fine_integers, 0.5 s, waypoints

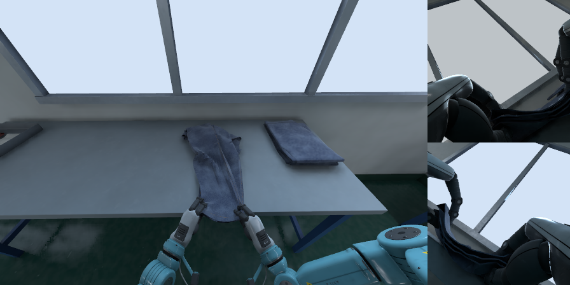R 396 -90 18, 77 39 -50, 47 17 87, 0, tips 14 36 126, 22 50 126, 5 53 127. L 408 38 32, 77 -39 -50, -47 17 -86, 6, tips 17 -38 121, 21 -56 122, 4 -62 123. Base. Head 0 40. Camera 159 0 556, 77 0 -64, 0 -100 0
39639,-9030,1827,12904,19699,11878,10,1366,3645,12560,2222,4967,12550,466,5344,12659,40767,3796,3243,-12949,19751,-11826,566,1671,-3788,12076,2096,-5555,12240,419,-6153,12348,0,0,0,-4,6985

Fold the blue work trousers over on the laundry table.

39785,-9027,1802,12868,19677,11869,0,1849,7119,10973,1825,2948,11550,508,4135,12036,40331,4000,2465,-12933,19749,-11837,0,1816,-5483,11510,2015,-4239,11903,414,-5334,12134,0,1,1,4,6985
